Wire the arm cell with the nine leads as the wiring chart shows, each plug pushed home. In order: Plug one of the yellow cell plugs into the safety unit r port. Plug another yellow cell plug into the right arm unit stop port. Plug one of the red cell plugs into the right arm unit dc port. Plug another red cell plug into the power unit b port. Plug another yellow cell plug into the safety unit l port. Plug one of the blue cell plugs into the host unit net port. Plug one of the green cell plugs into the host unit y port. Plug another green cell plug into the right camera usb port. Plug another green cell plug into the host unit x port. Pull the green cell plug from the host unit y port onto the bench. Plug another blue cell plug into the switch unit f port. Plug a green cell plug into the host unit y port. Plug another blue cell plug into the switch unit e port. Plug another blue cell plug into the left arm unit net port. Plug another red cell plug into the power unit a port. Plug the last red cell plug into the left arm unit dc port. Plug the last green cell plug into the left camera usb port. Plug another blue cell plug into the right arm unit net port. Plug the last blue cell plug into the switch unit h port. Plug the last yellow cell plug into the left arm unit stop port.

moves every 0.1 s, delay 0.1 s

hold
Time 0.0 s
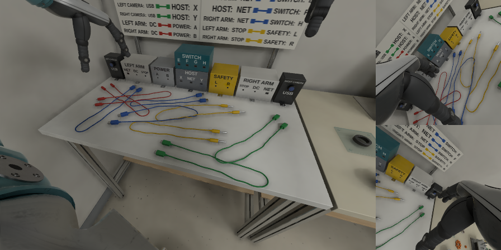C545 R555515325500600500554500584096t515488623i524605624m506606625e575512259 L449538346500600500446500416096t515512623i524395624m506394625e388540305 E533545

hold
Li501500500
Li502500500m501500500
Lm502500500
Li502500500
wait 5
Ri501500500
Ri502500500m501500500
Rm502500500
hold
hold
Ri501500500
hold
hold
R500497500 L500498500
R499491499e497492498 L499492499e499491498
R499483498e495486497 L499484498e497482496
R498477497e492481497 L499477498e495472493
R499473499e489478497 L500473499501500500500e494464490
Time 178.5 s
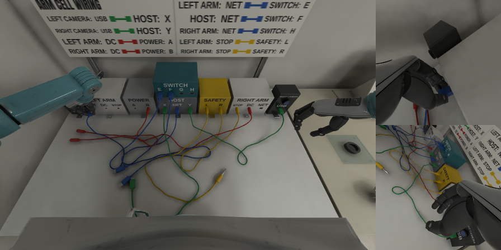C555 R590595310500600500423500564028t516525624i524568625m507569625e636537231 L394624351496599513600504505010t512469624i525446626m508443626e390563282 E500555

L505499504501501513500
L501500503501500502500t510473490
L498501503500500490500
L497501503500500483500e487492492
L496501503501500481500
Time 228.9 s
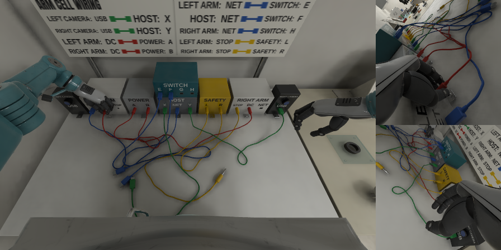C556 R590595310500600500423500564028t516525624i524568625m507569625e636537231 L409627355499600504400499510004t521461623i523441625m504443624e409559297 E500555

L501499495
L501499494
Lt500477489i498512495m501512494
L501496499t501493497i500503499m501504498
L501495501t502504501i501497501m500498501
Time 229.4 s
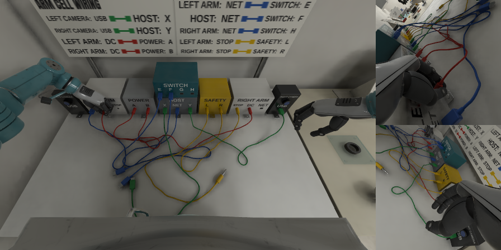C556 R590595310500600500423500564028t516525624i524568625m507569625e636537230 L409627353499600505400499509000t518457621i522446623m505446623e399559291 E500555

L501487498t502505501i501496501m499497501
L501476493t501504501i500496501m499496500
L500474489500493500500t500502500i500497500m499498499
L500480489499484500500t500503500i499496500m500496500
L500488490499476499500t497509501i500493501m501492501
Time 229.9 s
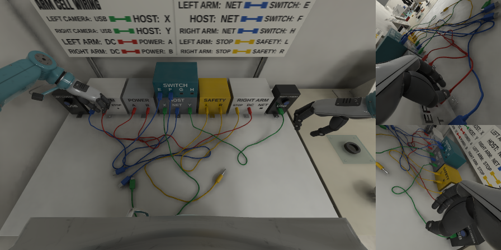C556 R590595310500600500423500564028t516525624i524568625m507569625e636537230 L409619350499600505400498502008t520464623i523440625m504441624e391556286 E500555

L501491492499470499500t496509501i501493501m502492501
L501494493498467499500t496507501
L501495493498467498500t497504501
L500496493499467498500m501499500
L499497493499467498500
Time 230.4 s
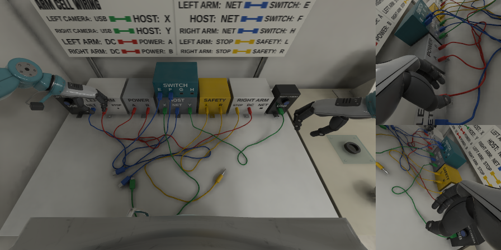C556 R590595310500600500423500564028t516525624i524568625m507569625e636537230 L409614346498600501418499443027t515474625i524432626m506432625e374551266 E500555

L500497493499467498500
L500497493499466498500e490488482
L500498493499466498500
L500498494499467498500
L500499494499467498500
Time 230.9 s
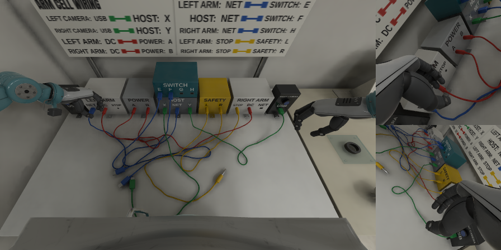C556 R590595310500600500423500564028t516525624i524568625m507569625e636537230 L409613342501600499460499408027t515474625i524432626m506432625e370547258 E500555

L500499493500466498500
L500499493501466498500
L500500494501466498500
L500501495501466498500
L500501494501466498500
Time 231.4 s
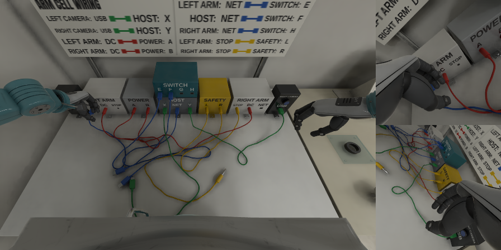C556 R590594310500600500423500564028t516525624i524568625m507569625e636537230 L409613339504600501520500402027t515474625i524432626m506432625e369547256 E500555

L501501493501467498500
L501502493501467498500e510508518
L502503494501466499500e511508521
L502503494501466499500e513509522
L502505493501467499500
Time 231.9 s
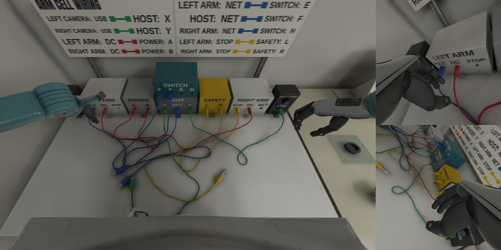C556 R590595310500600500423500564028t516525624i524568625m507569625e636537230 L410614336505600507574501432027t515474625i524432626m506432625e373552264 E500555

L502506493501467499500
L503506494502467500500
L503506494502467500500
L503507494501470500500
L503507494501473500500e515509515
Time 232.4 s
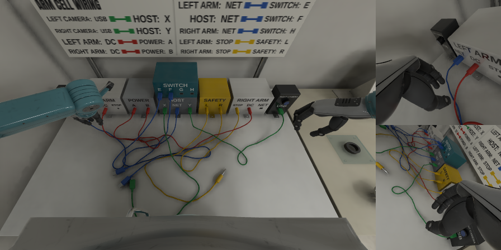C556 R590595310500600500423500564028t516525624i524568625m507569625e636537230 L411617332501599513599501487027t515474625i524432626m506432625e381559274 E500555

L502506496501478500500
L502504497501484500500
L501503498500491500500
hold
hold
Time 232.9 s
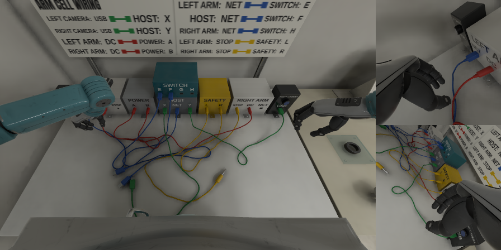C556 R590595310500600500423500564028t516525624i524568625m507569625e636537230 L412619331497599513599501517027t515474625i524432626m506432625e387563279 E500555

hold
B498499500
B492494500
B483487500
B474479501
B465472501
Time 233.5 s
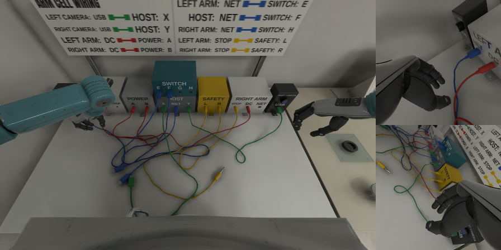C556 R590595309500600500423500564028t516525624i524568625m507569625e637537230 L412620330497599513599500517027t515474625i524432626m506432625e388563278 E500555

B458466501
B454463501
B452461501
B452461501
B453463501
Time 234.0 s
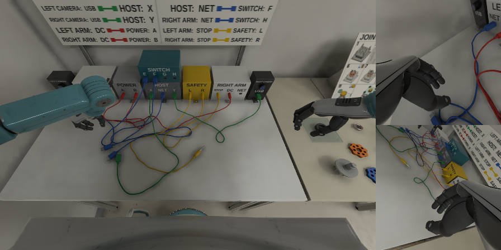C556 R590595310500600500423500564028t516525624i524568625m507569625e636537230 L411619331497599513599501517027t515474625i524432626m506432625e387563279 E500555

B457466501
B463470501
B470476501
B479483500
L499501501 B489490500
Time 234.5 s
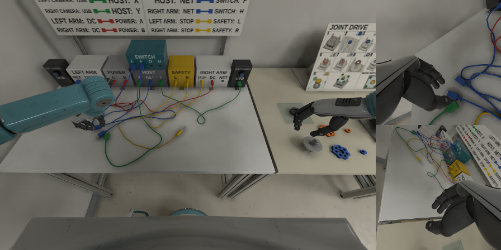C555 R590595310499600500423499564028t516525624i524568625m507569625e635537231 L411619331497599514599501517027t515474625i524432626m506432625e387563279 E500555

L499501501500500500500
hold
L499501501
hold
hold
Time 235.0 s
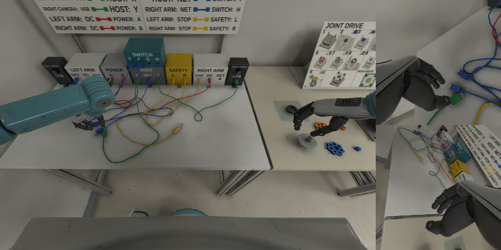C556 R590595310500600500423500564028t516525624i524568625m507569625e636537230 L412619330497599514599501517027t515474625i524432626m506432625e387563279 E500555

hold
hold
hold
L501506498t500498500i500502500m500502500
L502512497500501500500
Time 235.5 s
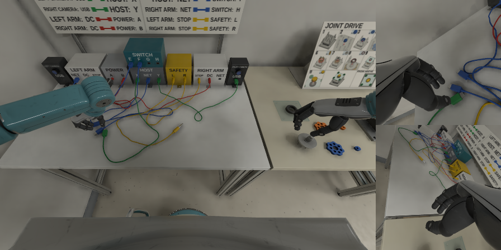C556 R590595310500600500423500564028t516525624i524568625m507569625e636537230 L412620330497599514599501517027t515474625i524432626m506432625e387564279 E500555

L502518496500502500500
L501521496
L501519497500501499500
L500515499
L500511500
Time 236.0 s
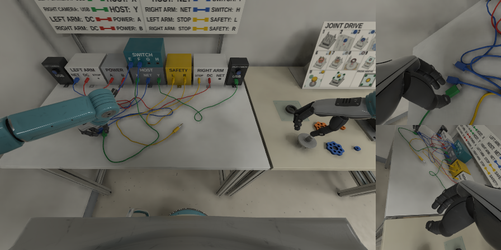C556 R590595310500600500423500564028t516525624i524568625m507569625e636537230 L412630329498599514599500514024t515472625i524434626m506434625e388567278 E500555

L500509500
L500506504
L499503507
L499504505
L500507502t500496500i500504500m500503500
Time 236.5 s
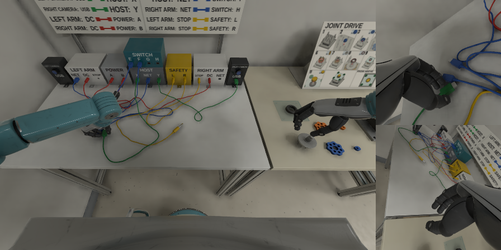C556 R590595310500600500423500564028t516525624i524568625m507569625e636537230 L412633331498599513599500514023t515472625i524434626m506434625e389569278 E500555

L500506500t500494500i500506500m500505500
Li500506500m500505500
Lt500494499i500507499m500505500
Lt500499499i500502499m500505500
Lt500493498i499504499m500502499
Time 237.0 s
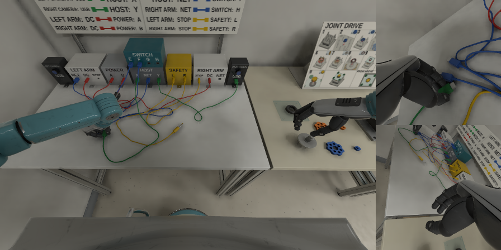C556 R590595310500600500423500564028t516525624i524568625m507569625e636537230 L412634331498599514599500514014t515468625i524440626m506439625e390569278 E500555

Lt501483494i498507497m499505497
Lt503474490i498512496m499508495
Lt503474490i498513495m499510495
hold
Lt503476491
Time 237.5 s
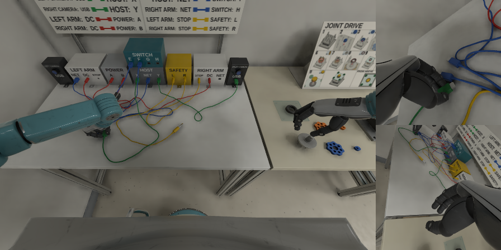C556 R590595310500600500423500564028t516525624i524568625m507569625e636537230 L412634331498599514599500514011t515466624i524440625m506439624e390569278 E500555

L500499500
L499490500
L498479500
L496467500500501500500e490483500
L494458501500503500500e488478499
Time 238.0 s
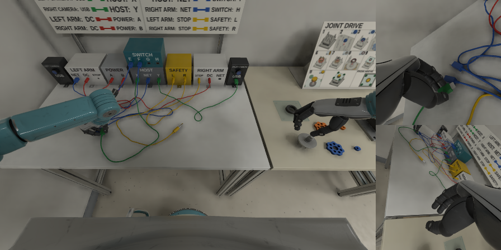C556 R590595310500600500423500564028t516525624i524568625m507569625e636537230 L412628331498599514599500514011t515466624i524440625m506439624e389568278 E500555

L490452501500505500500e486476496
L484449501500505500500e484473493
L475453501500505500500e481472487
L466459502500504500500
L457468503500503500500
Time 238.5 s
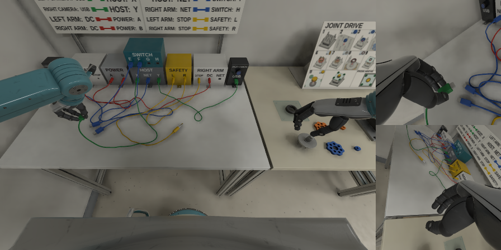C556 R590595310500600500423500564028t516525624i524568625m507569625e636537230 L402603331499599514600500506011t515466624i524440625m506439624e380554274 E500555

L452476503499502500500
L454483503
L459487503500501501500
L467490502
L476493501
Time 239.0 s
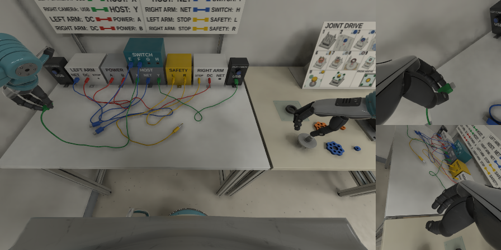C556 R590595310500600500423500564028t516525624i524568625m507569625e636537230 L379592333499599513600500503011t515466624i524440625m506439624e372546263 E500555

L487496500
hold
L500500500501500500500
hold
hold
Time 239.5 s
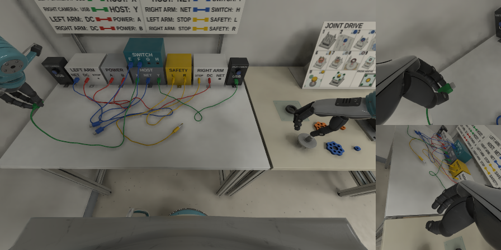C556 R590595310500600500423500564028t516525624i524568625m507569625e636537230 L375591333499599514600500503011t515466624i524440625m506439624e370545260 E500555

hold
hold
L501500501
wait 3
B502502500
B509508500
B519515499
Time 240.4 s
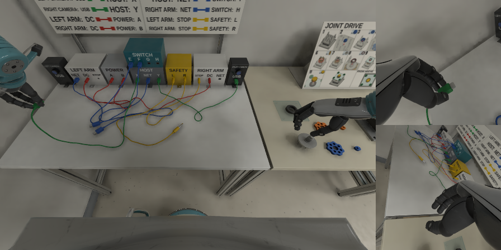C556 R590595310500600500423500564028t516525624i524568625m507569625e636537231 L375591333499599514600500503011t515466624i524440625m506439624e370545261 E500555

B528523498
B536530498
B542535499
B546538498
B548540498
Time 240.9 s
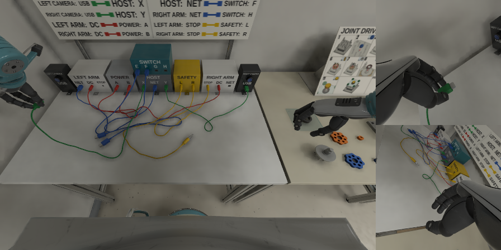C556 R590595310500600500423499564028t516525624i524568625m507569625e634537233 L375591333499599514600500503011t515466624i524440625m506439624e368545264 E500555

B548540498
B546538498
Lt504476491i497514495m500510496 B542534498
B536530498
B529524499
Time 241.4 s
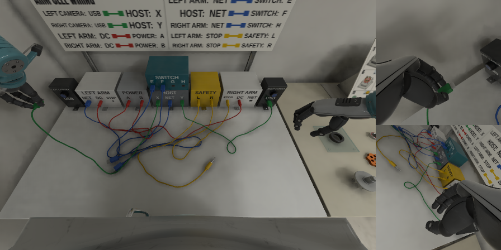C556 R590595310500600500423500564028t516525624i524568625m507569625e636537230 L375591333499599514600500503011t515466624i524440625m506439624e371545260 E500555

B520516499
B510508500
hold
hold
hold
